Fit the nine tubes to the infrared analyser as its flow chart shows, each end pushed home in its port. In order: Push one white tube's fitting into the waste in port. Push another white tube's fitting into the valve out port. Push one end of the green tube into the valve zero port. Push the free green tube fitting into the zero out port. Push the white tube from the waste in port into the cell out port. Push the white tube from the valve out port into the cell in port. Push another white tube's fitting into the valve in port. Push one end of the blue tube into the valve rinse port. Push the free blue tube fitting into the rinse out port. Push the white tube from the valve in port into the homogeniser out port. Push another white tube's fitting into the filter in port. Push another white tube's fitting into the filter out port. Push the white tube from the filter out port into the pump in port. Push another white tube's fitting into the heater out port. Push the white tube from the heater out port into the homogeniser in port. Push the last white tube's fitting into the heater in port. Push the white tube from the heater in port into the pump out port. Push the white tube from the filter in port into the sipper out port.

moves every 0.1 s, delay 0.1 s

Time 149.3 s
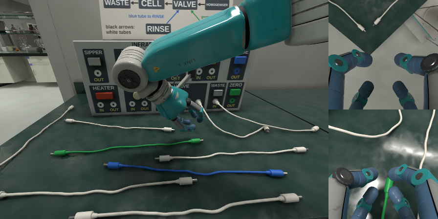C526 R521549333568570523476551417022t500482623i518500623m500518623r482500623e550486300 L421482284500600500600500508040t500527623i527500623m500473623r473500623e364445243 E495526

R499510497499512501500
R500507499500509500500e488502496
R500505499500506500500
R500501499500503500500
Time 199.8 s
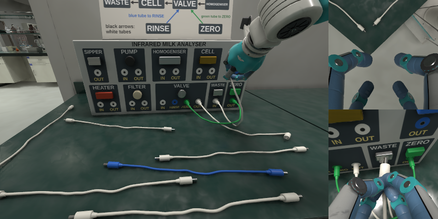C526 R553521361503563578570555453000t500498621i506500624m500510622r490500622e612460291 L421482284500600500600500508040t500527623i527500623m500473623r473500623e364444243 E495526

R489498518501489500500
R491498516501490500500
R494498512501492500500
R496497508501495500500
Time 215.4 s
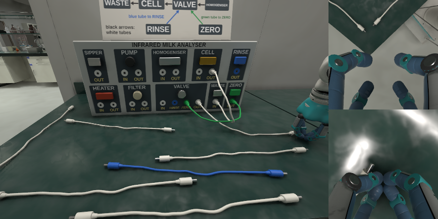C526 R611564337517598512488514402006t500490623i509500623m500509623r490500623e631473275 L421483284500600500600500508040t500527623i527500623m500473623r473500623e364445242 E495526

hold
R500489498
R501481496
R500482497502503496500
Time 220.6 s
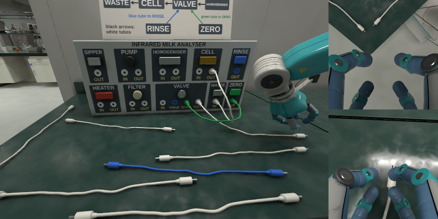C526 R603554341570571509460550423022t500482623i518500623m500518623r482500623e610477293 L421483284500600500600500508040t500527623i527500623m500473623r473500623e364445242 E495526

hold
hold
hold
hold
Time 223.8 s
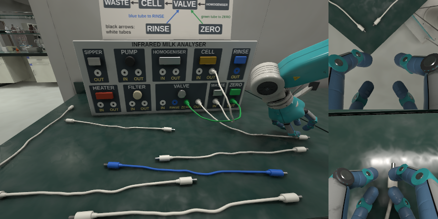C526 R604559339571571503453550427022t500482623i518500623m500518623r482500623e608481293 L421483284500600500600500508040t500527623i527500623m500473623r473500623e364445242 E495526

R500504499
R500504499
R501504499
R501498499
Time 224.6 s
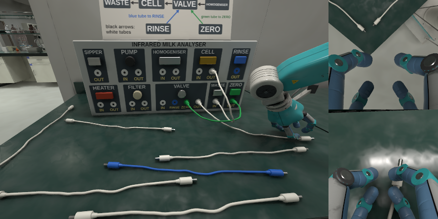C526 R604560339571571503453550427022t500482623i518500623m500518624r482500623e608482293 L421483284500600500600500508040t500527623i527500623m500473623r473500623e364445243 E495526

hold
Rm500501500
hold
hold
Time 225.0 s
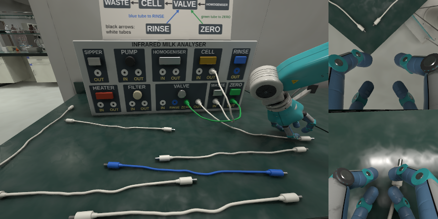C526 R604560339571571503453550427022t500482623i518500623m500518623r482500623e608482293 L421483284500600500600500508040t500527623i527500623m500473623r473500623e364445242 E495526

Rm500500499
hold
R501497499
R501495499
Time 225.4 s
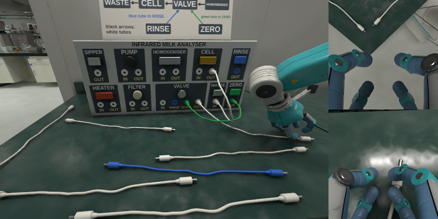C526 R604560339571571503453550427022t500482623i518500623m500518623r482500623e608482293 L421483284500600500600500508040t500527623i527500623m500473623r473500623e364445242 E495526

R500493498500502500500m500500501
R500494494500506500500
R501496491500510500500
R501498489500513501500
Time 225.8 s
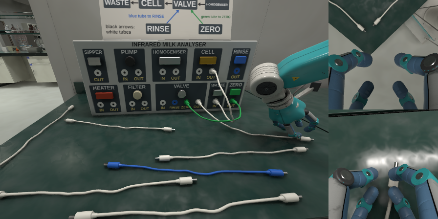C526 R604559337571571497447550431022t500482623i518500623m500518623r482500623e608482293 L421483284500600500600500508040t500527623i527500623m500473623r473500623e364445242 E495526

R500499490500511501500
R500503493500506500500
R500506497
R500507499
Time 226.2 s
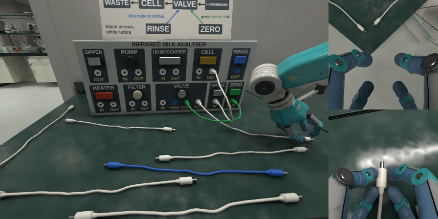C526 R604560334570571490440550437022t500482623i518500623m500518623r482500623e608483293 L421483284500600500600500508040t500527623i527500623m500473623r473500623e364445243 E495526

R500505499
hold
R500499499
hold
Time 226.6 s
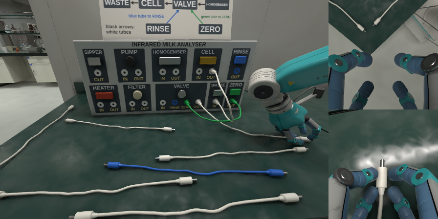C526 R604562334570571490440550437021t500482623i518500623m500517623r482500623e607485293 L421483284500600500600500508040t500527623i527500623m500473623r473500623e364445243 E495526

hold
Rm500501500
hold
hold
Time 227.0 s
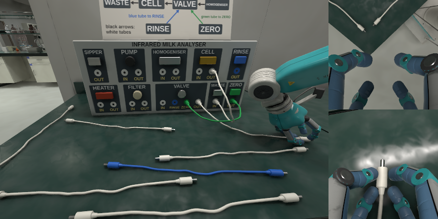C526 R604562334570571490440550437021t500482623i518500623m500517623r483500623e607485293 L421483284500600500600500508040t500527623i527500623m500473623r473500623e364445242 E495526

R499499501
Rt500506500i495500500m500496500r504500500
R499499500
Rt500506499i495500500m500495500r504500500
Rt500506500i495500500m500495500r505500500
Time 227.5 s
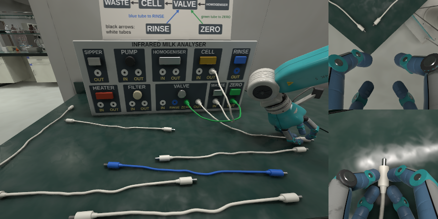C526 R604563334570571490440550437015t500487624i515500623m500515623r485500623e607485293 L421483284500600500600500508040t500527623i527500623m500473623r473500623e364445242 E495526

Rt500505500i495500500m500495500
R500498500t500505500i495500500m500500499r499500500
Rt500505500i494500500r499500500
R500499500t500500499i494500499m500500499
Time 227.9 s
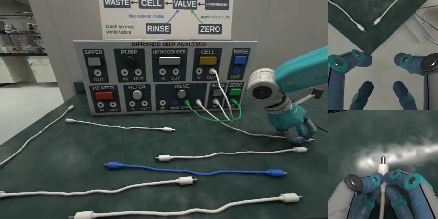C526 R604563334570571490440550437007t500493624i509500624m500513624r487500624e607485294 L421483284500600500600500508040t500527623i527500623m500473623r473500623e364445242 E495526

R500500499i493500500
Rt500505498i493500497m500496498r505500498
R500500499t500509496i489500493m500491496r510500495
Rm500492496
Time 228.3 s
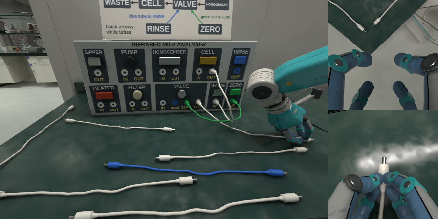C526 R604563334570571490440550437005t500493624i507500625m500512622r487500623e607485294 L421483284500600500600500508040t500527623i527500623m500473623r473500623e364445243 E495526

hold
Ri490500494
hold
hold
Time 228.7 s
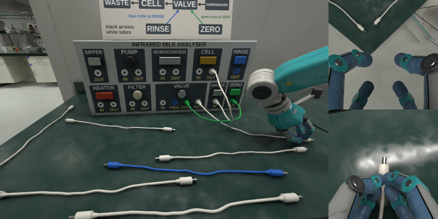C526 R604563334570571490440550437003t500494623i507500624m500511622r488500623e607485294 L421483284500600500600500508040t500527623i527500623m500473623r473500623e364445243 E495526

hold
hold
R500501499
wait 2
R499493500
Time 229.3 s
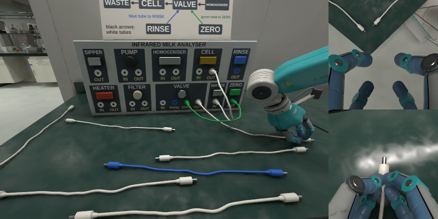C526 R604563334570571490440550437003t500494623i508500624m500511622r488500622e606486294 L421483284500600500600500508040t500527623i527500623m500473623r473500623e364445243 E495526

R496487499
R492480499500498500500
R487476498500496499500t500508496i489500494m500492496r508500496
R482475499500495499500i488500493m500491495r509500495
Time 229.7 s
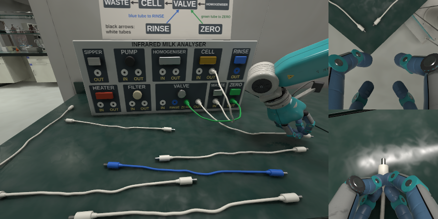C526 R600556334570571492442550435002t500495623i507500623m500511622r489500622e607481294 L421483284500600500600500508040t500527623i527500623m500473623r473500623e364445243 E495526

R479477498500495499500t500509495i487500492m500490494r511500494
R476478498500494499500t500510494i485500491m500489493r512500493e490487506
R474479497500494499500t500511494i484500490m500487493r513500493e485481509
R472480497499494499500t500512493i483500489m500486492r514500492e479477510 L500499499
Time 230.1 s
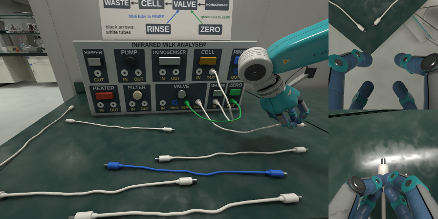C526 R591548334572570497448551431002t500495623i507500623m500511622r489500622e605477295 L421483284500600500600500508040t500527623i527500623m500473623r473500623e364445242 E495526

R472481498499494499500i482500488m500485491r515500491e476476509
R473481500500494499500t500513492i481500487m500484490r516500490e476477508 Le500500500
R474485499500494499500t500514491i480500486m500483489r518500489
R473485501500495500500i479500485m500482488r519500488e479485505
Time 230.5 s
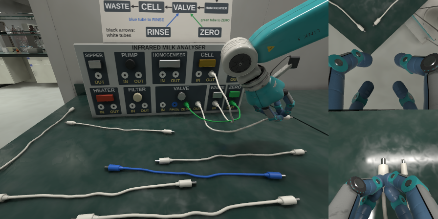C526 R578540333573568504457551426001t500496623i506500623m500511622r490500622e593467300 L421484284500600499600500508040t500527623i527500623m500473623r473500623e364445243 E495526

R473483502500495500500t500515490i478500484m500480487r520500487 Le501499499
R474485500500494500500t500516489i477500483m500479486r521500486e479488503
R474486499500494500500i476500482m500478485r522500485e478484502 Le500503500
R472483502500494500500t500517488i475500481m500477484r523500484e476481502
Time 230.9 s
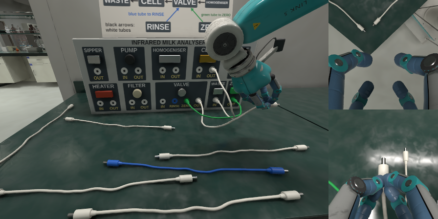C526 R568532334572568510463551423001t500496622i506500623m500511622r490500622e586460301 L421481284500600500600500508040t500527623i527500623m500473623r473500623e364444243 E495526

R473485501500494500500t500518487i474500480m500476483r524500483
R476490500500495500500i473500479m500475482r525500482
R478491502500495500500t500519486i472500477m500474481r526500481
R483493502500496500500t500520485i471500476m500473480r527500480
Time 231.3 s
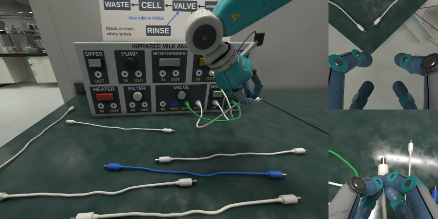C526 R555530335571568517470551419001t500496622i506500623m500510622r490500622e575457302 L421484284500600500600500508040t500527623i527500623m500473623r473500623e364445242 E495526

R488494501i470500475m500473479r528500479
R494496500t500521484i469500474m500472478r528500478
R498498499500499500500
Rr528500477
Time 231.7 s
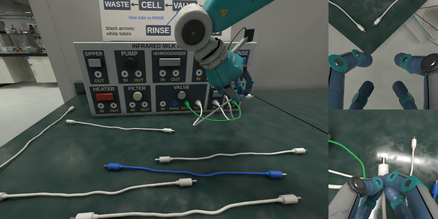C526 R552529336571568518472551419000t500497622i506500623m500510622r490500622e573457302 L421484284500600500600500508040t500527623i527500623m500473623r473500623e364445242 E495526

hold
R500498500
R498497501501497500500
R496495501501493500500
R494493501500489500500
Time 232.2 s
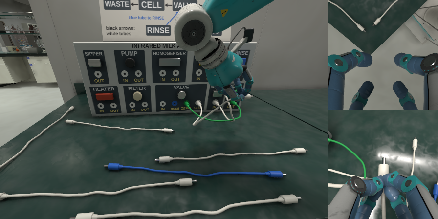C526 R551529336570568521475551418000t500497622i506500623m500510622r490500622e573456302 L421484284500600500600500508040t500527623i527500623m500473623r473500623e364445242 E495526

R492493502500486500500
R491493504501485500500
R491493505501484500500
R492494505501484499500
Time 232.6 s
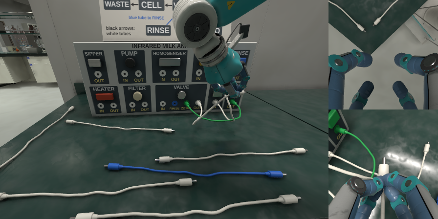C526 R548527338565568534490552415000t500497622i506500623m500510622r490500622e573454302 L421484284500600500600500508040t500527623i527500623m500473623r473500623e364445242 E495526

R493494506501485499500
R493494507500485500500
R494494507500485500500
R495495508501484500500
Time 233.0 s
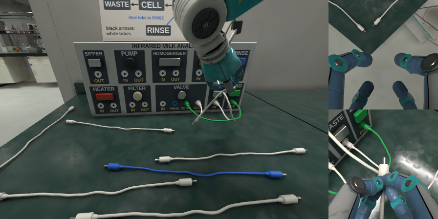C526 R544525342554567550513552416000t500497622i506500623m500510622r490500622e575450301 L421484284500600500600500508040t500527623i527500623m500473623r473500623e364445242 E495526

R494496508501484500500
R494495508501485500500
R494494509501485499500
R494495510500484499500
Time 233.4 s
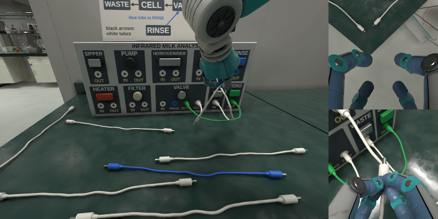C526 R541524346543566561531553421000t500497622i506500623m500510622r490500622e578449300 L421484284500600500600500508040t500527623i527500623m500473623r473500623e364445242 E495526

R495496511500484500500
R496497511501485500500e510495497
R496497511501485500500
R497496512501484500500
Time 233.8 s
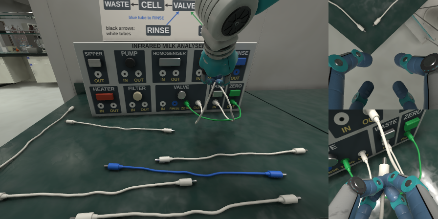C526 R539523351528566570549553431000t500497622i506500623m500510622r490500622e582447299 L421484284500600500600500508040t500527623i527500623m500473623r473500623e364445242 E495526

R498497513501484500500
R498497514500484500500
R497497515500485500500
R498497517501485501500
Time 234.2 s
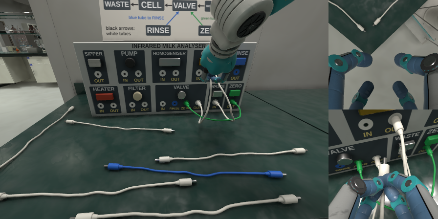C526 R537522358508565576566554447000t500497622i506500623m500510622r490500622e589446297 L421484284500600500600500508040t500527623i527500623m500473623r473500623e364445242 E495526

R499498518501485501500
R499498518500488500500e505500499
R498499516500492500500
R497499513
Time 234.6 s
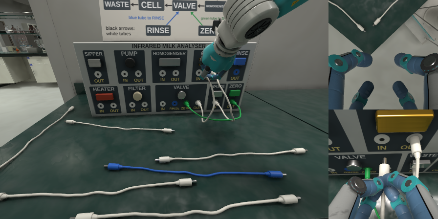C526 R536522366493565576575554461000t500498621i506500623m500510622r491500622e592448297 L421484284500600500600500508040t500527623i527500623m500473623r473500623e364445242 E495526

R499501509
R500499505
hold
hold
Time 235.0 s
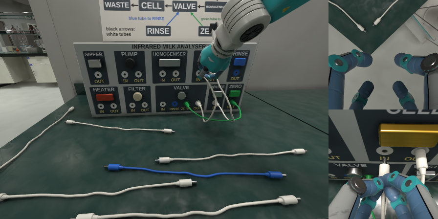C526 R535523370492565576575554462000t500498621i506500623m500510622r491500622e591449297 L421485284500600500600500508040t500527623i527500623m500473623r473500623e364445242 E495526

hold
R500498500501499500500
R500497502501498500500
R500497502501498500500
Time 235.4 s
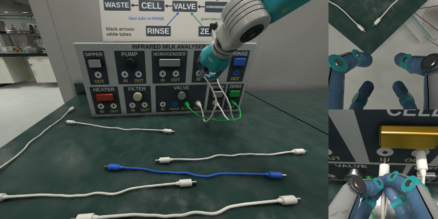C526 R535523370491564576576554464000t500498621i506500623m500510622r491500622e592449297 L421485284500600500600500508040t500527623i527500623m500473623r473500623e364445242 E495526

R500497502501498500500
R500498502
R500498502
R500498502
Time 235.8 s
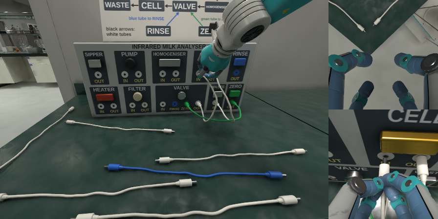C526 R535523372489563577576555466000t500498621i506500623m500510622r491500622e592450297 L421485284500600500600500508040t500527623i527500623m500473623r473500623e364445242 E495526

hold
R500498501
hold
R500497503t500521483i468500471m500470475r529500475
R500497504t500523480i465500466m500467471r532500471
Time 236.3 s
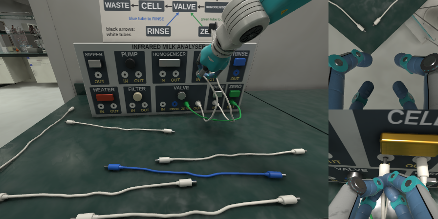C526 R535523372489563577576555466000t500498621i506500623m500510622r491500622e592450298 L421485284500600500600500508040t500527623i527500623m500473623r473500623e364445243 E495526

R500497505t500526477i462500461m500465466r535500466
R500499500t500526476i461500459m500463464r536500464
hold
L500499500
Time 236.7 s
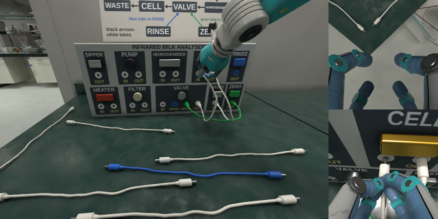C526 R535523372489563577576555466000t500498621i506500623m500510622r491500622e592450298 L421485284500600500600500508040t500527623i527500623m500473623r473500623e364445242 E495526

hold
hold
hold
R501497500
R501496499
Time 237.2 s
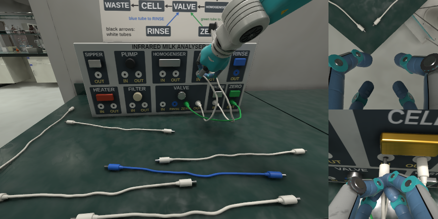C526 R535523372489563577576555466000t500498621i506500623m500510622r491500622e592450298 L421485284500600500600500508040t500527623i527500623m500473623r473500623e364445242 E495526

R501496498
R501497498t500522481i465500467m500467471r532500471
R501497499t500519486i469500474m500472478r527500478
R500497500
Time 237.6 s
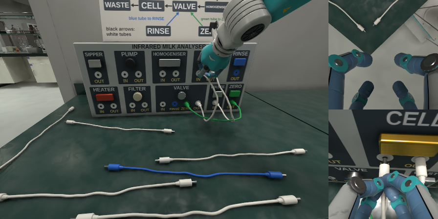C526 R535522372489563577576555466000t500498621i506500623m500510622r491500622e592449297 L421485284500600500600500508040t500527623i527500623m500473623r473500623e364445242 E495526

R500497501
hold
R500498501
hold
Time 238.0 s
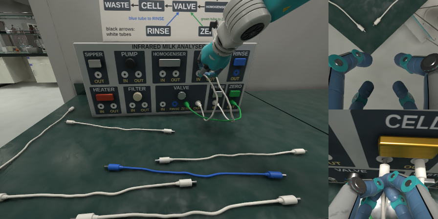C526 R535522372489563577576555466000t500498621i506500623m500510622r491500622e592449297 L421485284500600500600500508040t500527623i527500623m500473623r473500623e364445242 E495526

R500498501
R500499502
R501499503
R501498503
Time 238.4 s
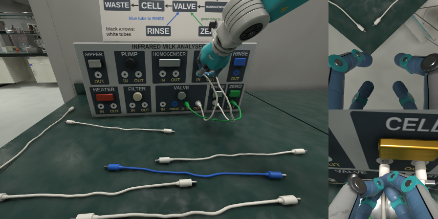C526 R535522373489563577576555466000t500498621i506500623m500510622r491500622e592449297 L421485284500600500600500508040t500527623i527500623m500473623r473500623e364445242 E495526

R501498502
R500498502
R500498503t500522482i466500469m500469473r531500473
R500498504t500524480i463500464m500466469r533500469
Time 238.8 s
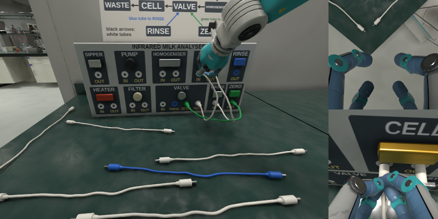C526 R535522375489563577576555466000t500498621i506500623m500510622r491500622e591450298 L421485284500600500600500508040t500527623i527500623m500473623r473500623e364445242 E495526

R500498504t500526476i461500459m500463464r536500464
R500498504501500500500
R501497504
R501497505
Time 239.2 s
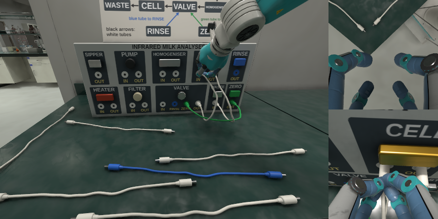C526 R535522375489563577576555466000t500498621i506500623m500510622r491500622e591450298 L421485284500600500600500508040t500527623i527500623m500473623r473500623e364445243 E495526

R500499500500500500500
R501498500
L500499500
hold
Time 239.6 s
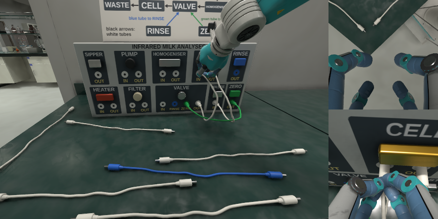C526 R535522375489563577577555466000t500498621i506500623m500510622r491500622e591450298 L421485284500600500600500508040t500527623i527500623m500473623r473500623e364445242 E495526

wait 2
R501497499t500526477
R501497498t500519484i468500471m500470474r529500474
R501496496t500501496i489500490m500487491r511500491
R501496493t500487501i508500499m500505500r494500500
R501492487t500485502i511500500m500508501r491500501
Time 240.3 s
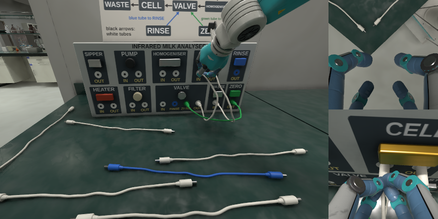C526 R535522375489563577576555466000t500496620i507500622m500510622r490500622e592450297 L421485284500600500600500508040t500527623i527500623m500473623r473500623e364445242 E495526

R501489481t500488503i510500502m500509502r491500502
R505489477500497500500m500506502
R510492474499494500500i503500501m500502501r498500501
R514493473499492500500e525488485
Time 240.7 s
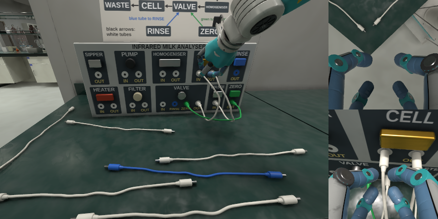C526 R538519365485564576578555469022t500483623i517500623m500518624r482500623e599447294 L421485284500600500600500508040t500527623i527500623m500473623r473500623e364445242 E495526

R515493472499490499500
R516494471498490499500
R518495471498490499500
R519496470498489499500
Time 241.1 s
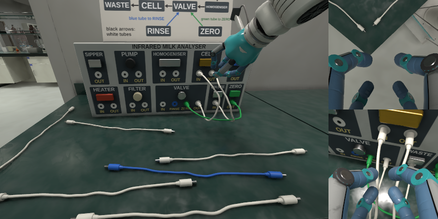C526 R543517354476565572582553479022t500483623i518500623m500518624r482500623e608443288 L421485284500600500600500508040t500527623i527500623m500473623r473500623e364445242 E495526

R518497469498490499500
R517497472498491500500
R517498477498492500500e525502476
R514498482499494500500
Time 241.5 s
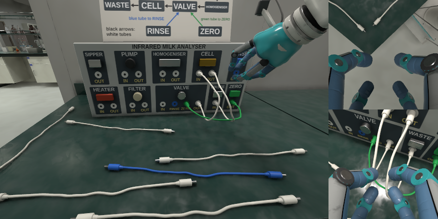C526 R551516342467567566585552490022t500483623i518500623m500518624r482500623e621442277 L421485284500600500600500508040t500527623i527500623m500473623r473500623e364445242 E495526

R510498487499496500500
R505497493
R501498497500499499500
hold
